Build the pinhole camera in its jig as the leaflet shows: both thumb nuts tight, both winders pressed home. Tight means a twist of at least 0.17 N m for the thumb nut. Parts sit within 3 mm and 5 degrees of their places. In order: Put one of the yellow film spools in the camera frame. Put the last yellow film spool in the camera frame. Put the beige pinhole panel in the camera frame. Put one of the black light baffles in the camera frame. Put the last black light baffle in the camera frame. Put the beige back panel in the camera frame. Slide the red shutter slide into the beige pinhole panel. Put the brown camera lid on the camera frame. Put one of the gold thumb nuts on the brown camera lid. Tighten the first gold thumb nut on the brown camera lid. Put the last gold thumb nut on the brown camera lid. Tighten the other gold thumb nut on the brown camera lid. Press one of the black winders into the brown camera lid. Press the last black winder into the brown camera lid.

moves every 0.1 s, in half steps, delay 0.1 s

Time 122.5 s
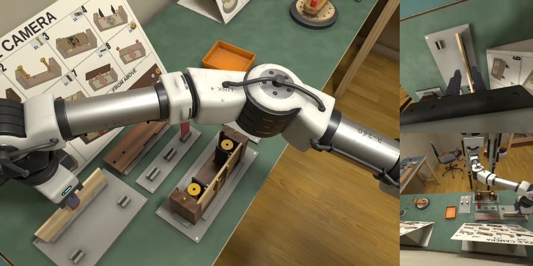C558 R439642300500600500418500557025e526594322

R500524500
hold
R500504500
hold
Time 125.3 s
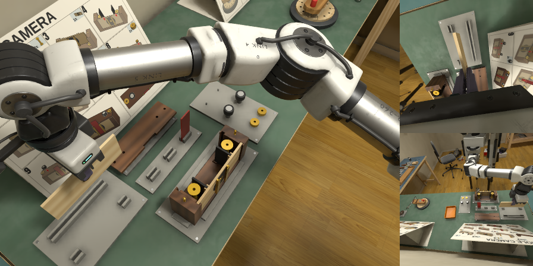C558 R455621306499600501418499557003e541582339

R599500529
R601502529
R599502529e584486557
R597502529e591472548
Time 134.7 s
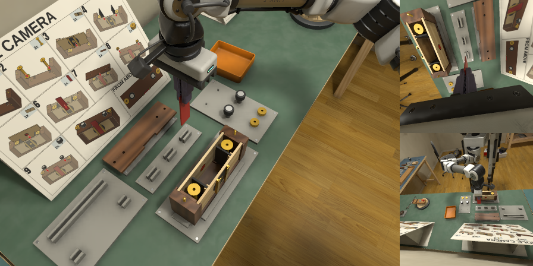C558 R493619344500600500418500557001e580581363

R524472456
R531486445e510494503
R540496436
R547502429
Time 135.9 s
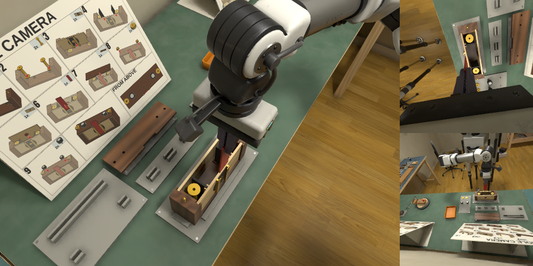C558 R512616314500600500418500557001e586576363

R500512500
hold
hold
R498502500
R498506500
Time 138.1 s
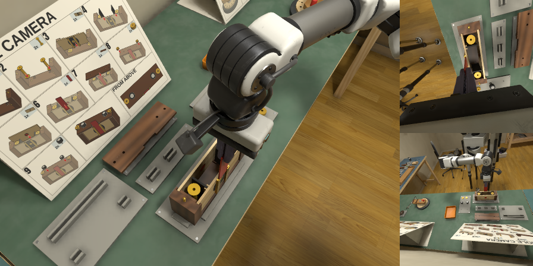C558 R512623313500600500418500557001e586579364

R502528502
R500526500
R500526498
R500528498
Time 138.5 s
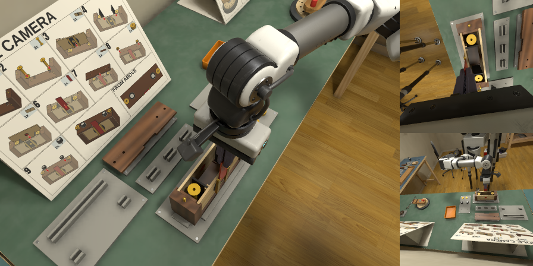C558 R512628314500600500418500557001e586581365

R500528500
R498526500
R498520500
R498514500
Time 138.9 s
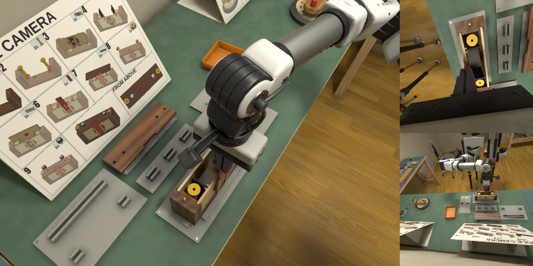C558 R512633313500600500418500557001e586583365

R500510500
R500508502
hold
hold
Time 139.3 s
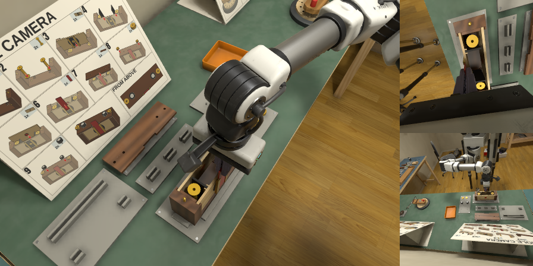C558 R512636313500600500418500557001e586584366

hold
R500502500500502500516
hold
hold
hold
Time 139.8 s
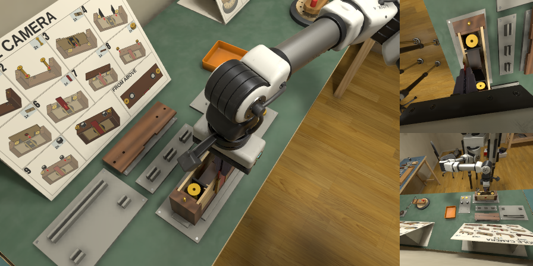C558 R512636314500600500418500558008e586585366

hold
hold
hold
hold
R500492500500500500505
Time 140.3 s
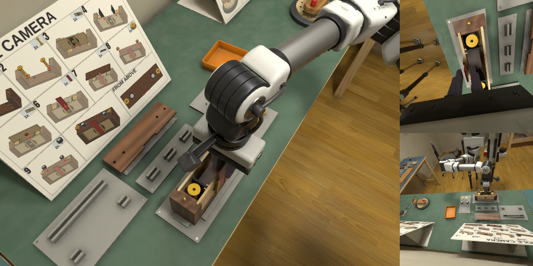C558 R512636314500600500418500558017e586585366

R498482500500500500508
R500470500
R500462502500500500514
R493460505
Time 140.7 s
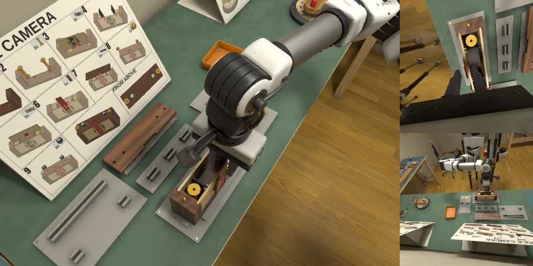C558 R512630314500600500418500558031e586582365

R481468509500500500504
R472484514
R462500519500498498506
R451510523
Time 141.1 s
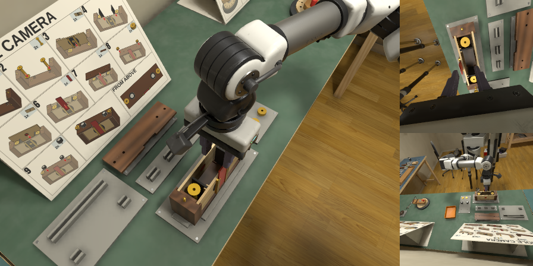C558 R506626317500600500418500557041e583581364

R439514528502500500509
R426518534
R415522540500500502509
R407524543
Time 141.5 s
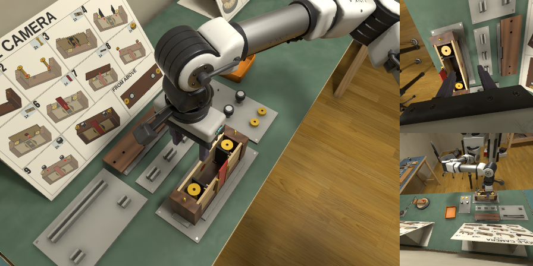C558 R492630323501600500418501557060e573583361

R405522545500500502508
R409520543
R415520540500500502506
R424524536
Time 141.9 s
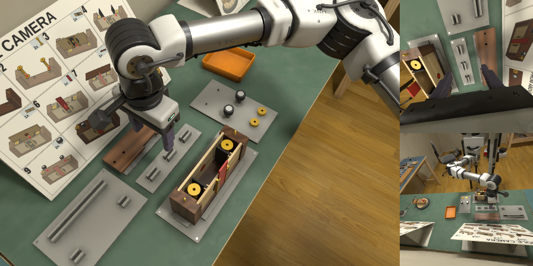C558 R475634331501600500418501557073e563585357

R436530531502500500503
R451542523
R464554515
R479556511500500502500
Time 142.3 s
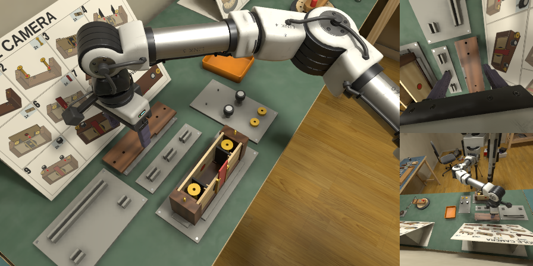C558 R463641337501600500418501557077e552589351

R490552503
R498550500
R500546498
R502536500
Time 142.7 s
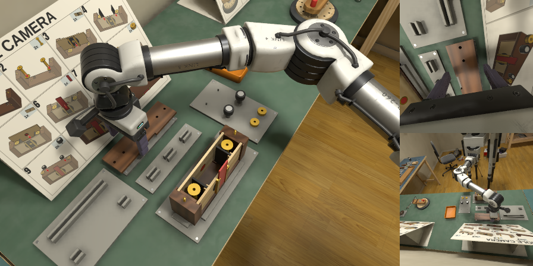C558 R461652338501600500418500557077e550595351

R502522500
R502510500
R500504500
hold
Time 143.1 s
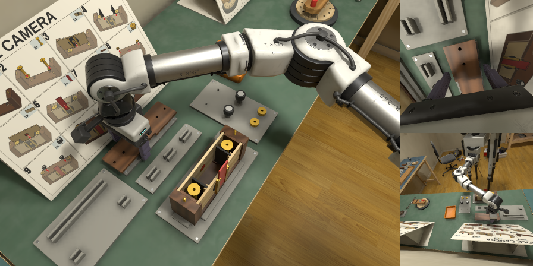C558 R461656338500600500418500557077e551598352

hold
R500500500500500500460
R500500500500500500460
R500500500500500500460
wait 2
R500500500500500500460
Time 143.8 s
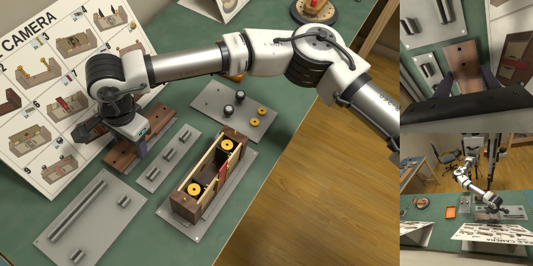C558 R461656338500600500418500557058e551598352

R500500500500500500490
R500500500500500500490
R500500500500500500490
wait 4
R500492500
R500482500
R500470502
R500460502
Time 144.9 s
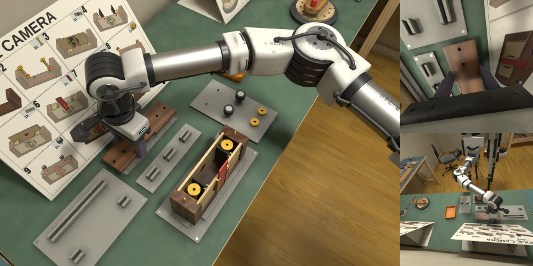C558 R461655338500600500418500557058e551597352

R500446502
R500434500
R504430497
R509430495
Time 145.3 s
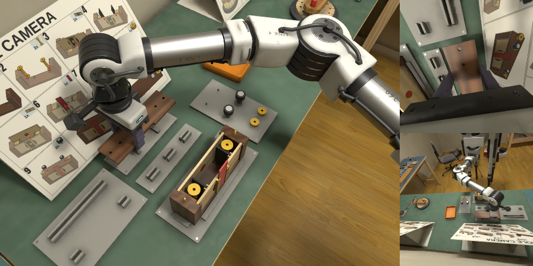C558 R461642338500600500418500557058e551590351

R522440485
R537452475
R546468466e533488518
R553484461
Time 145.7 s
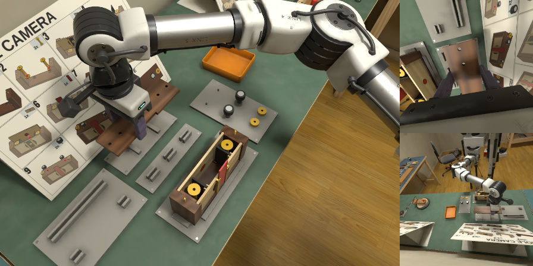C558 R467631334500600500418500557058e556585353

R563494455
R570496450
R576500447
R578502449
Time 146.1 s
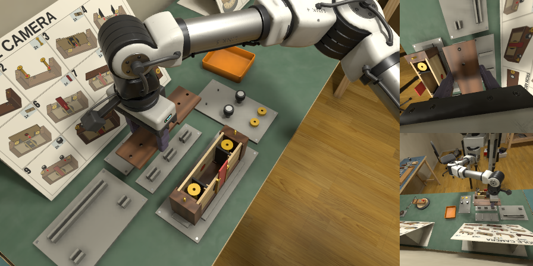C558 R478629326500600501418499557058e562584356

R574504450
R564504453
R553502461
R542502470
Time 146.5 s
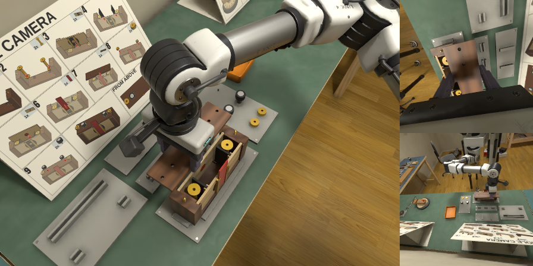C558 R493630316500600501418499557058e571582360

R530506480
R520512485
R509516491
R504516497
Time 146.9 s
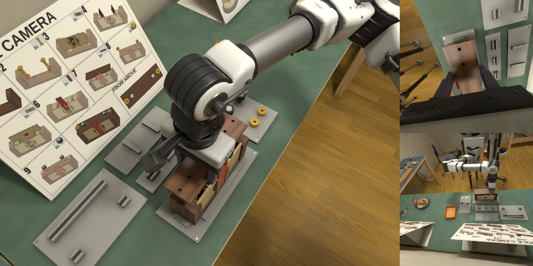C558 R500631311500600500418500557058e574582361

hold
hold
R500500500
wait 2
R502502498
R504504497
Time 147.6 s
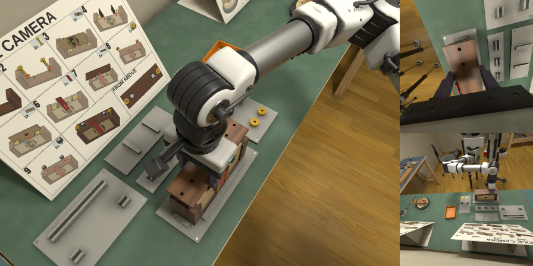C558 R500634310500600500418500557058e574583362

R506504497
R504504499
R502506500
R500506500
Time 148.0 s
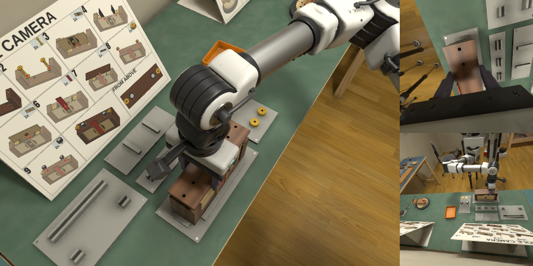C558 R501635310500600500418500557058e575584362

hold
R500500500
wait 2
R500502500
hold
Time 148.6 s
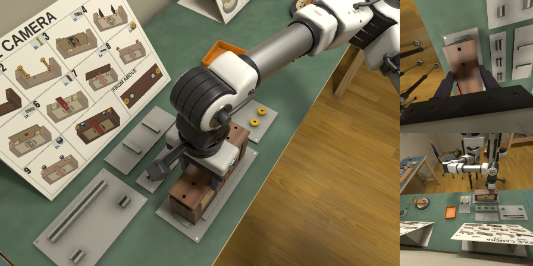C558 R501635310500600500418500557058e575584362

R500504500
R500504500
R502506500
R502506498
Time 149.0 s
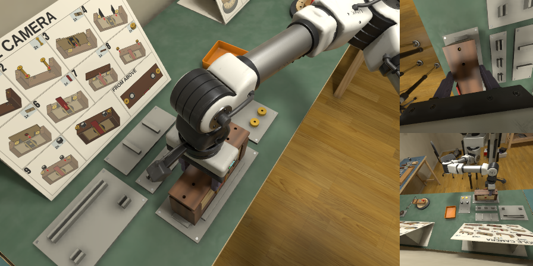C558 R501636310500600500418500557058e575584362

R500506500
R500508500
R500510500
R500510500
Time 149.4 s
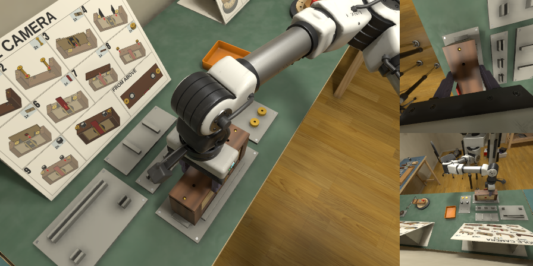C558 R501638310500600500418500557058e575585362

R498508500
R500506500
R500504500
hold
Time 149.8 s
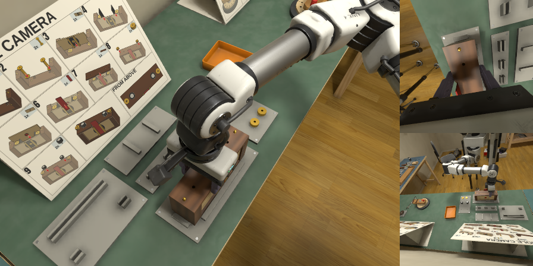C558 R501639310500600500418500557058e575586363

hold
R500500500500500500515
R500500500500500500514
hold
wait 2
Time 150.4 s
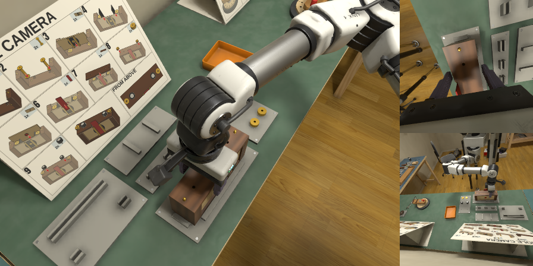C558 R501639310500600500418500557073e574586363

hold
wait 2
R500494500
R500484500
R502468500
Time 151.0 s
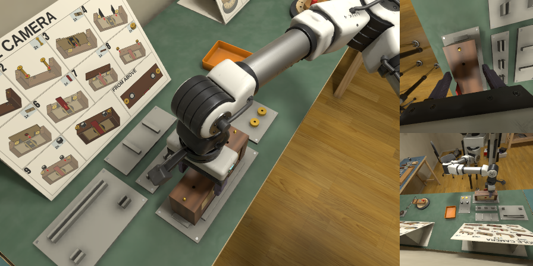C558 R501638310500600500418500557072e575585362

R502458500500500500503
R505454505
R510458515500500500495
R520470528
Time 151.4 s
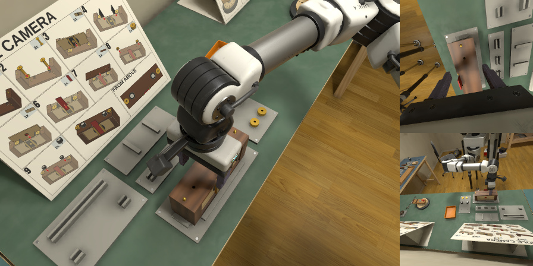C558 R502630310500600500418500557075e575582362

R527486537500500500488
R535496548
R542502559500500500494
R550504570
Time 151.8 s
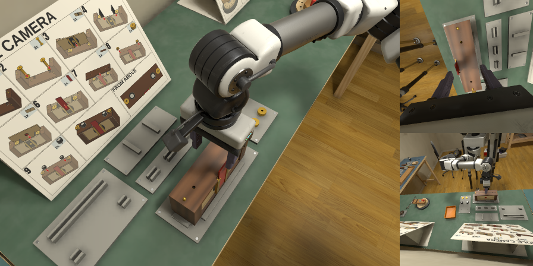C558 R509627321500600500418500557057e587582365

R555506577500500500493
R559504581
R560504583500500498495
R557504579e581506501
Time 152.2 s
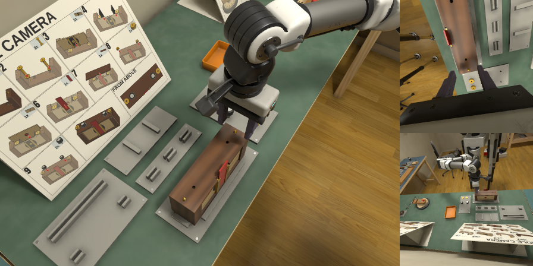C558 R521628337500600500418500557045e605586368

R552506574502500500495
R547512564502500500500
R540524555
R530540544
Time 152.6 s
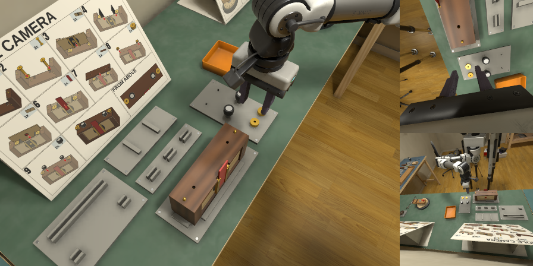C558 R531631351500600500418500557040e619589368

R523552533
R511558519
R503560510500500500503
R502558502
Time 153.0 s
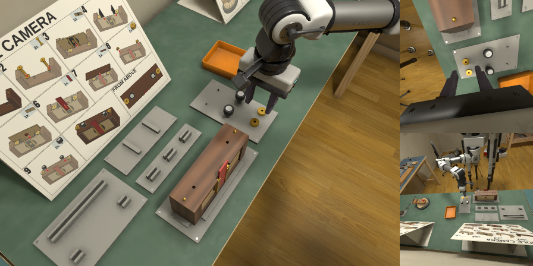C558 R534641355500600500418500557040e623593368

R502556500
R502552498
R500548498500500500497
R500536500
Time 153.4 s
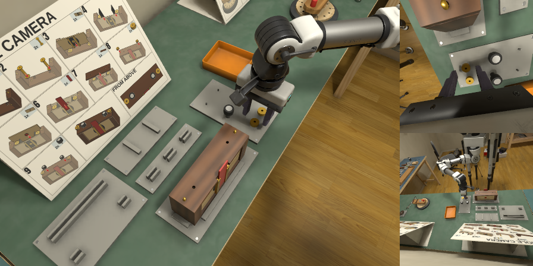C558 R534652355500600500418500557043e624599368

R498522500
R498510500
hold
hold
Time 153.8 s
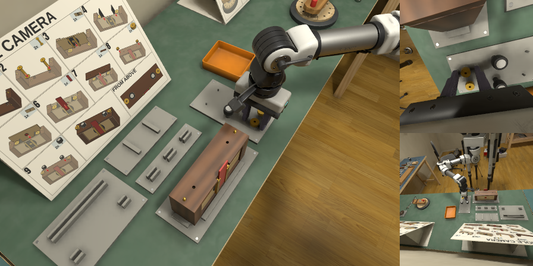C558 R534657355500600500418500557037e624602368

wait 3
R502500498500500500493
hold
R502500498
R502500500500500500504
hold
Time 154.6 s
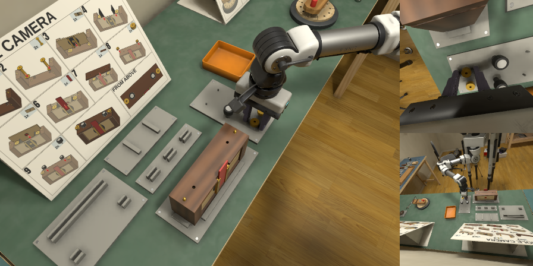C558 R534657355500600500418500557030e624602368

hold
hold
hold
R500500500500500500503
R500500500500500500503
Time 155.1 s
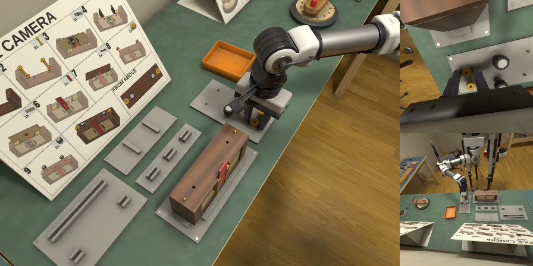C558 R535657355500600500418500557034e624602368

R500500500500500500495
hold
R500500500500500500493
R500500500500500500493
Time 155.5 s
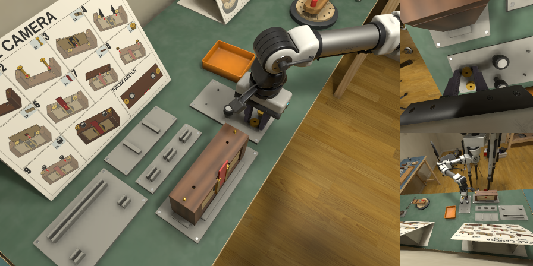C558 R535657355500600500418500557027e624602368

hold
R500500500500500500493
hold
hold
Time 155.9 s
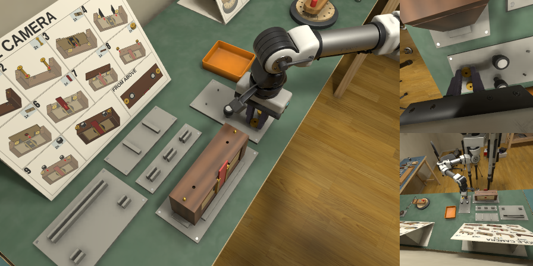C558 R535657355500600500418500557020e624602368

hold
R500500500500500500493
R500500500500500500504
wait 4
R498494500
R498484498
R498474500500496500500
R500468500500492500500
R500464500500486500500
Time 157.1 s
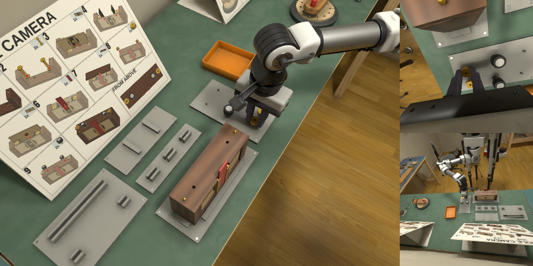C558 R534654355500600500417500556020e624600368

R500458500500478500500
R500450500500470500500
R498446500500466500500
R500444500500466500500
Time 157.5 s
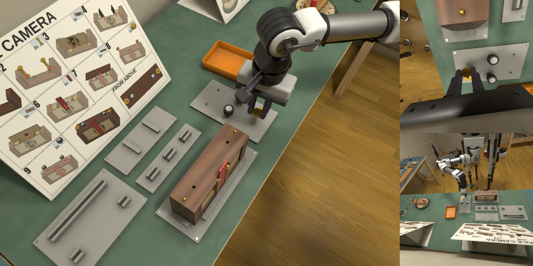C558 R534645355500600500410500543020e623596368

R500442500500466500500e495464495
R500448498500468500500e499450492
R499456496500472500500
R497464496500474500500
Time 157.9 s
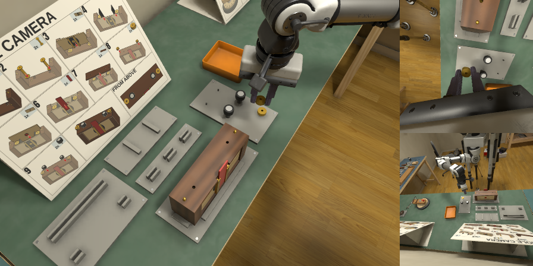C558 R534633355500600500402500520020e623589367

R495472493500474500500
R490480489500474500500
R490486485500474500500e487476496
R485492480500474500500e489464491
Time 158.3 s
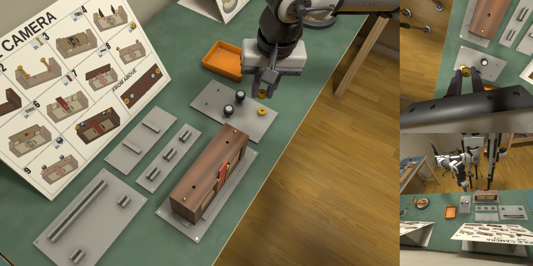C558 R533627353500600500400500499020e621585367

R483496476500474500500
R480500470500470500500
R477500467500466500500
R475502463500462500500
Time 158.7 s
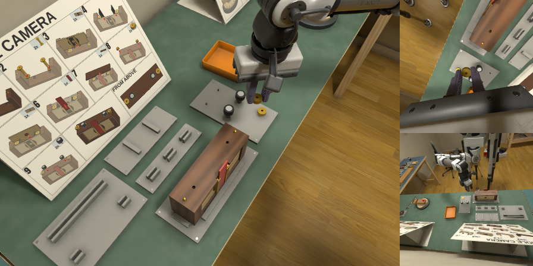C558 R529626348500600500402500478020e616582366

R471502462500462500500
R471500462500462500500
R473500461500462500500
R475500463500462500500
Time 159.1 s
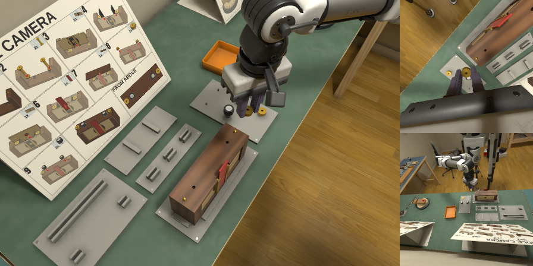C558 R524626341500600501410500456020e609583367

R475500465500462500500
R475500465498462500500
R475502463498462500500
R475502463500462500500
